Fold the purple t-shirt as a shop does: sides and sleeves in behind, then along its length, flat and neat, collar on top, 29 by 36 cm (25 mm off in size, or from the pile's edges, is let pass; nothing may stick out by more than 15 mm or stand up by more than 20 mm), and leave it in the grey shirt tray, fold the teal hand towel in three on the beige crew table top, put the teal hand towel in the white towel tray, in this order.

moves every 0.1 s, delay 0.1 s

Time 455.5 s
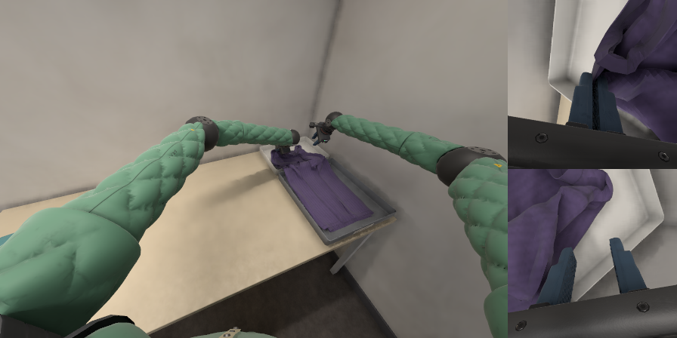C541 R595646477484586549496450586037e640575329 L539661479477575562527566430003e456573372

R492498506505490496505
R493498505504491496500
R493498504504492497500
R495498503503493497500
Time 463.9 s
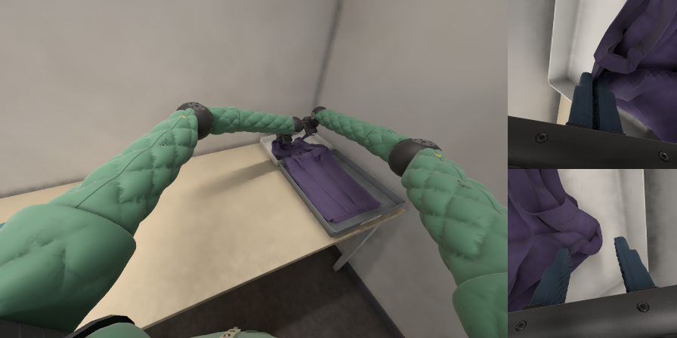C541 R579644495481585550470447579046e616577343 L539644479477575562527566430003e453562373

R500496497
hold
hold
hold
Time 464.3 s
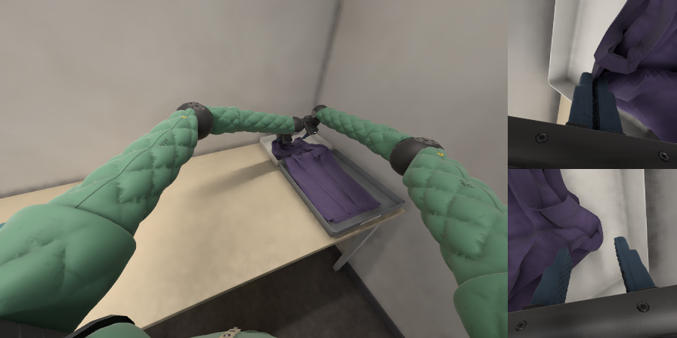C541 R580644494481585549470448580046e617576343 L539644479477575562527566430003e453562373

R498497498 L498498498 B501499500
R497497496 L497498497 B502498501
R497498495 L497498496 B503496501
R496498494 L496499495 B504494501
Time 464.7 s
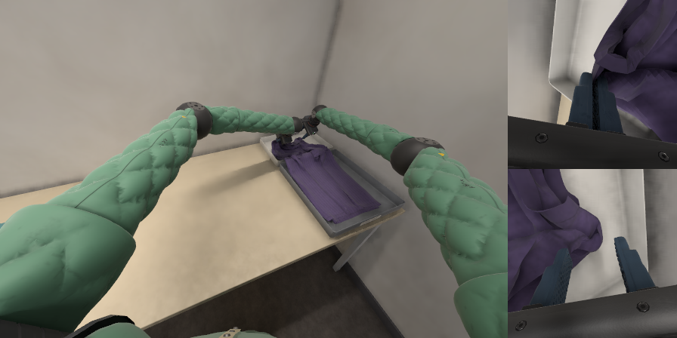C541 R579643494481585549469448580046e617576343 L539644478477575562527566430003e453562373

R495498493 L495498493 B506493502
R493497492500501500500 L493498492500501500500 B507492502
R492497491 L492498492 B508491502
R492497490 L492499491 B509489503
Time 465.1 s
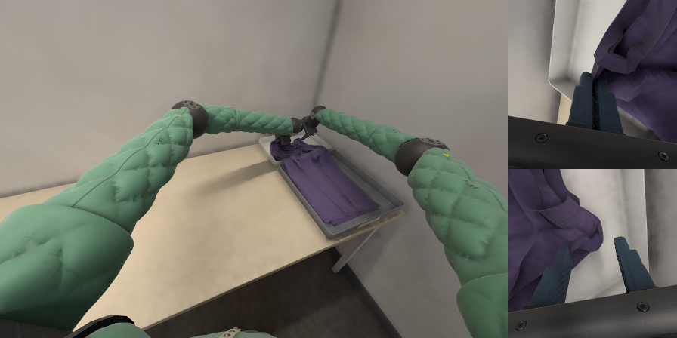C541 R577644491482585549470448580046e619576342 L537644476478575562526566430003e449561373

R493498489 L492498491 B510488503
R492498488 L491499490 B510487503
R492498488500501500500 L492499489500501500500 B510488503
R490497488 L490498489e497502500 B511487503
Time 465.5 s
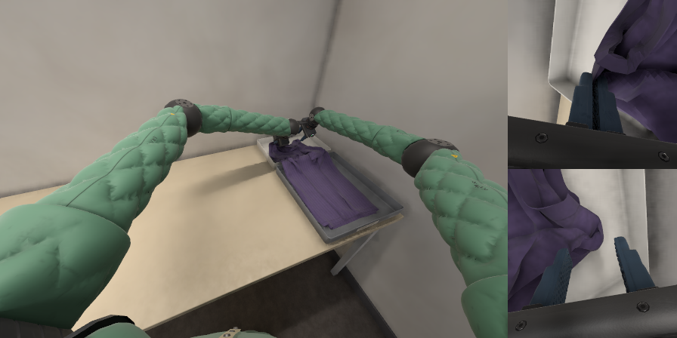C541 R575644487482585549471448580046e623576339 L534644472478575562526566429003e444560373

R490496489 L489498490e497504500 B511487503
R490497489 L491498489500501500500e497505500 B511487504
R491500489500501500500 L491500490e497507500 B510488503
R492497490 L491497491 B510488503
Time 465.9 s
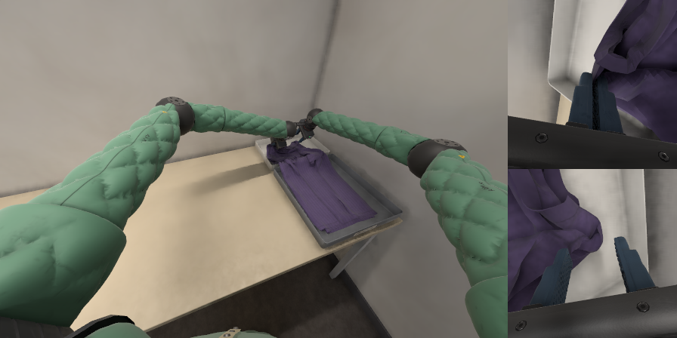C541 R571644483482585549471448580046e626575338 L530644468479575563525566429003e438558373

R493498489 L492498491 B509489503
R493497490 L492498492 B508490502
R494498492e490503506 L493499493 B507492502
R494497493 L494498494500501500500 B506493502
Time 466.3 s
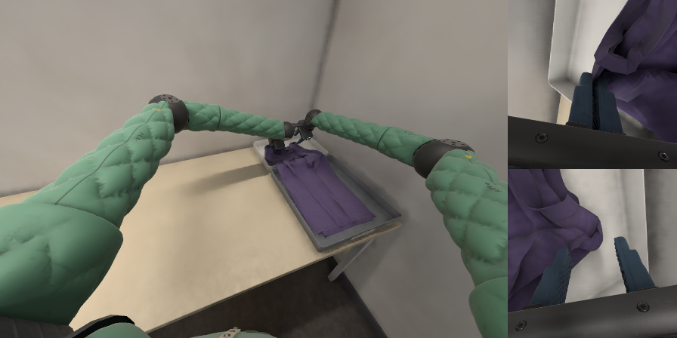C541 R569644480483585549472448581046e629574337 L527644465479575563525566429003e434557373

R494497495 L495498495 B505494501
R497500495500501499500 L497499495 B503496501
R498498497 L498498497 B502498501
R497498498500500500500
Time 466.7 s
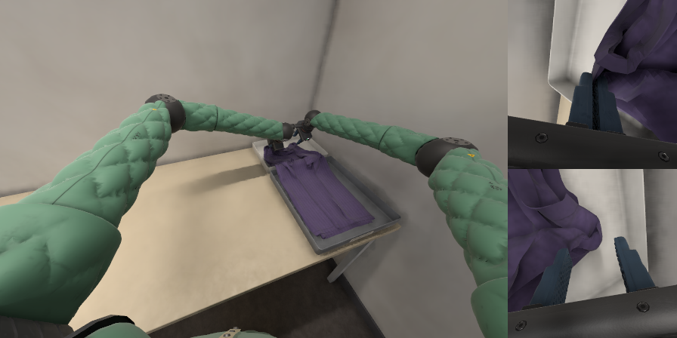C541 R567644478484585550472448581046e630573336 L526644464479575563524566429003e432556373

R498497499
hold
hold
hold
R496502502496500499500
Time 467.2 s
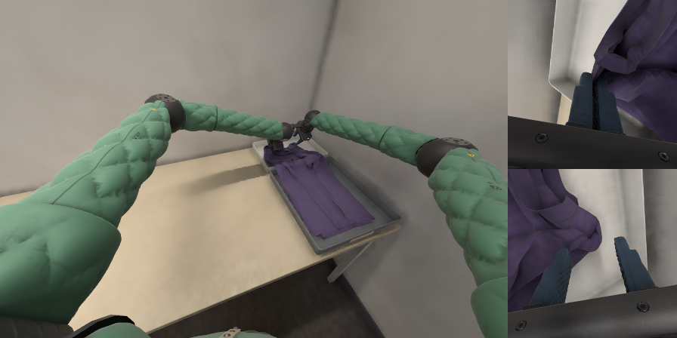C541 R567643478483585549472448581046e630573337 L526644464480575563524566429003e432556373

R493505506492500497503
R487510510488500495500
R486513512485500494495
R487514511486500495500
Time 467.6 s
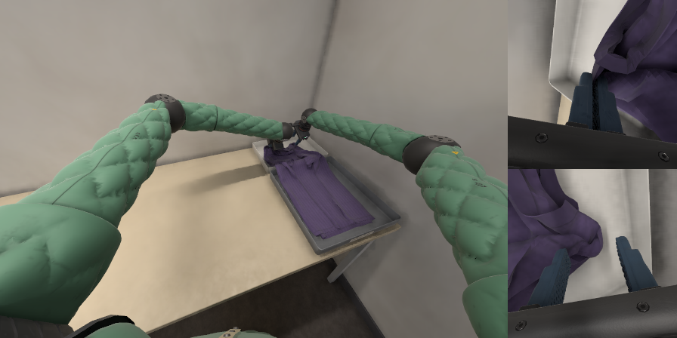C541 R565646481486590541471457585049e620573342 L526644464479575563524566429003e431556373

R490514508489500496500
R495515503493500497500
R498514500497500498500
R500513499499501499500
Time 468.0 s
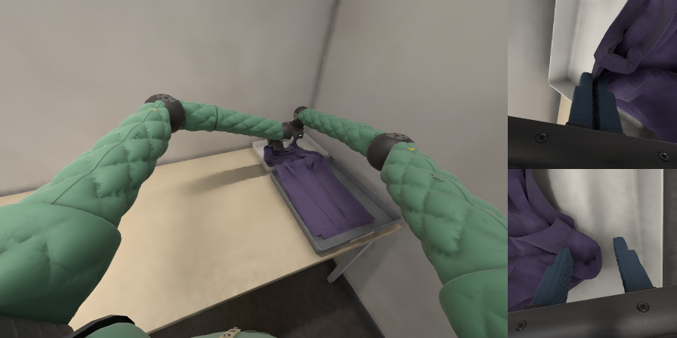C541 R561653485491596525468474591044e601577349 L526644464480575563524566429003e432556373

R500514499
R498512498500500499500
R500509498500500499494
R499504498
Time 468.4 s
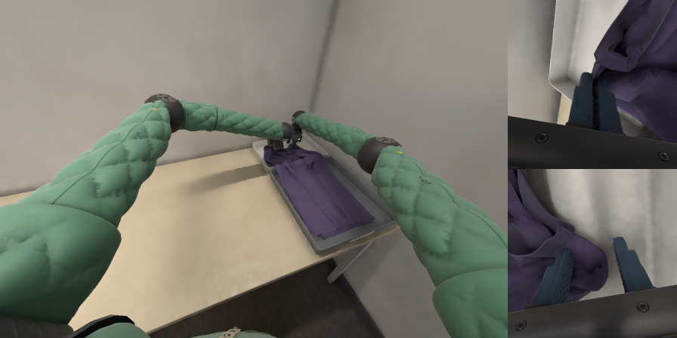C541 R561660485492597524469475592044e597580350 L526644464480575563524566429003e432556373

R500502497500500500487
R501503496
R501502496501500500490
R501503495
